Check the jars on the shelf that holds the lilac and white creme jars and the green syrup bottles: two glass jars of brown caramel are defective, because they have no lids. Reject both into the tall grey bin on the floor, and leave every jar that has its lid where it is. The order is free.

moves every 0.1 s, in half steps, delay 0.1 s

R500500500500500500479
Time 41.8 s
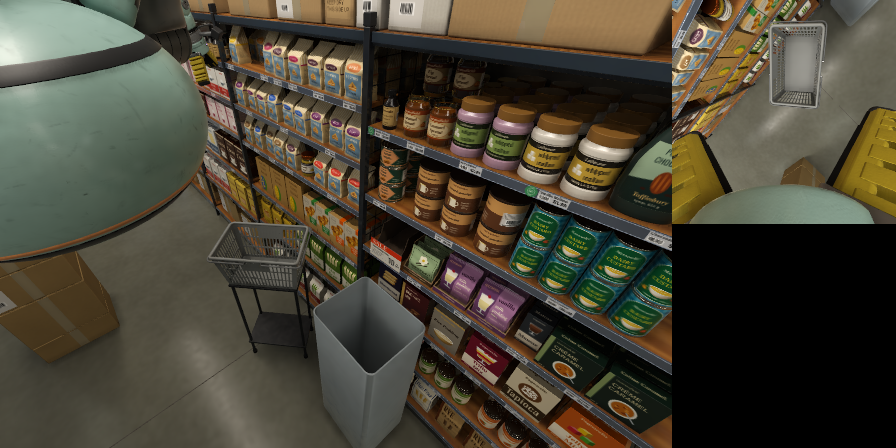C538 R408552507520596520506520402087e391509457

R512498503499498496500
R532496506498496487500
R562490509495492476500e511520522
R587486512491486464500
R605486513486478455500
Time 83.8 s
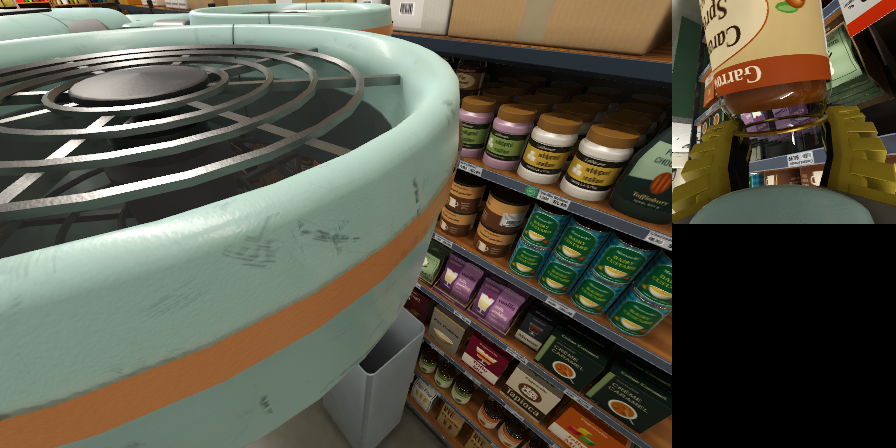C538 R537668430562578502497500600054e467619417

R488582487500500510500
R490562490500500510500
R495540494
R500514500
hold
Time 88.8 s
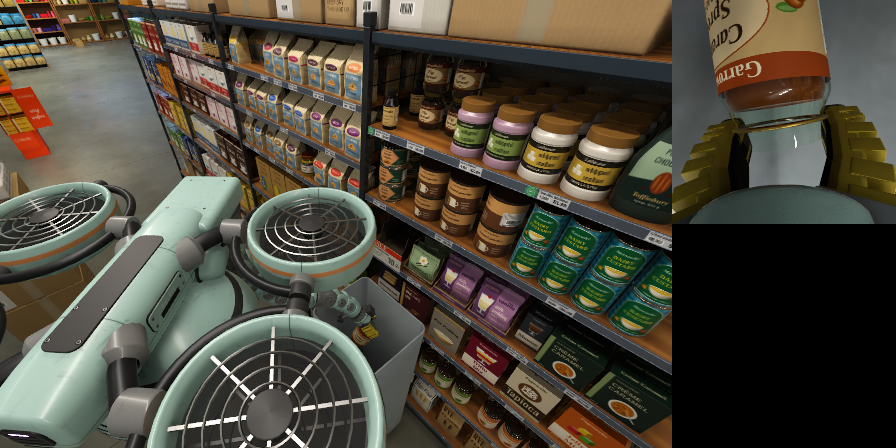C538 R535766426557582502496500600054e472700414

hold
R501500502500500500525
R501500502
hold
hold
hold
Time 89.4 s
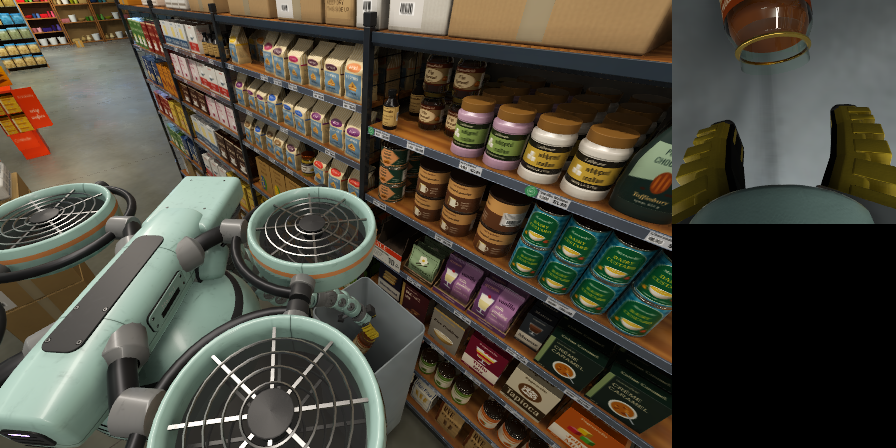C538 R535765427558582502496500600071e472700414

hold
hold
R497488500500502503500
R494470499500506503500
R493448500500510503500
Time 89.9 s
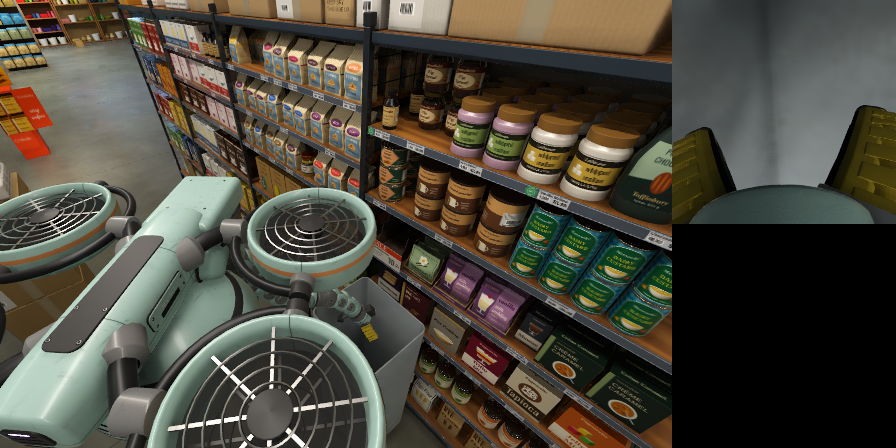C538 R535764427557582501497500600081e471701414

R490436497501512504500e474494509
R492418496502514506500e475484524
R491408494500518507500e479472536
R489400496500518507500e489462538
R488398497502518509500
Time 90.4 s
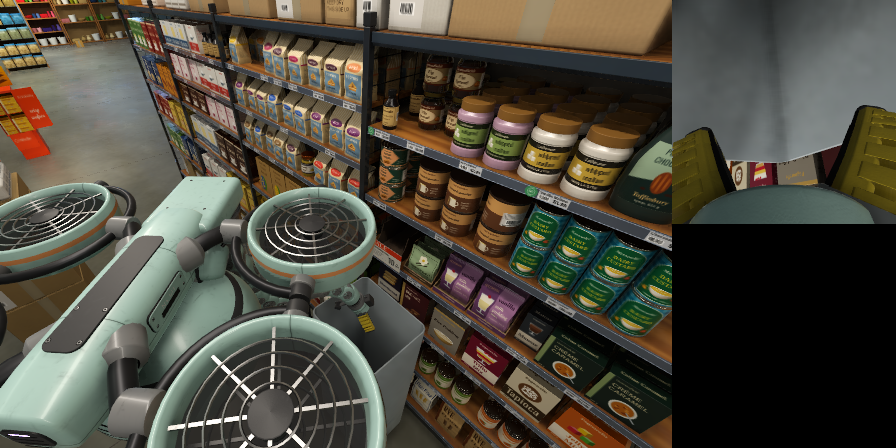C538 R532745427553585496508500600081e465696419

R486404495500518510500
R489412498499516508500
R491428502500514507500
R493450500499510506500
R497470500
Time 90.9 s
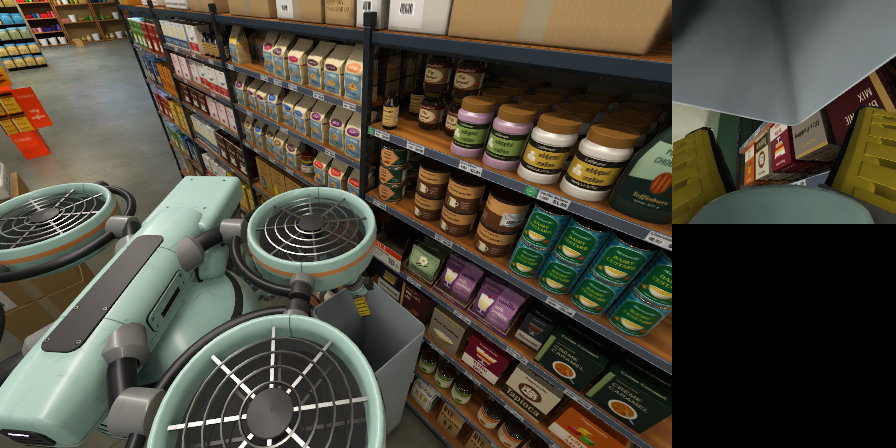C538 R529723426547588491521499598081e466687425

hold
R502496499498502501500
hold
hold
hold
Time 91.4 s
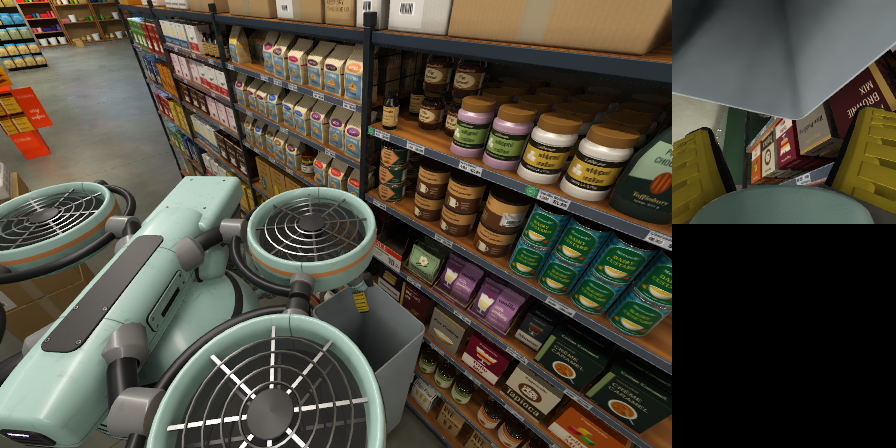C538 R529721426545588489523501597081e467686425

hold
R500502500
hold
hold
hold
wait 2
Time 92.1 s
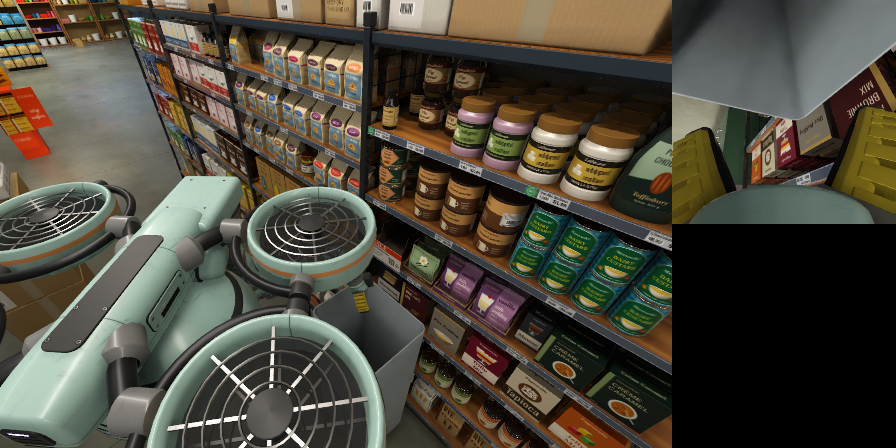C538 R529721426545588489523500597081e467687425

hold
hold
hold
hold
hold
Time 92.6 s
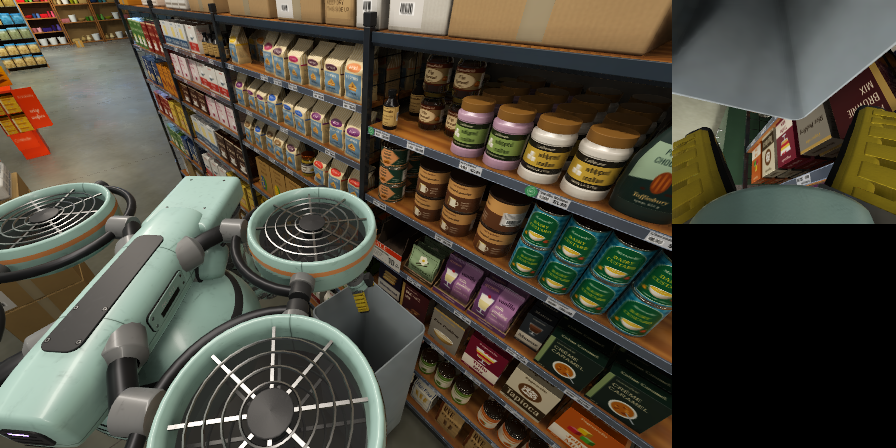C538 R529721426545588489523500597081e467687425

done
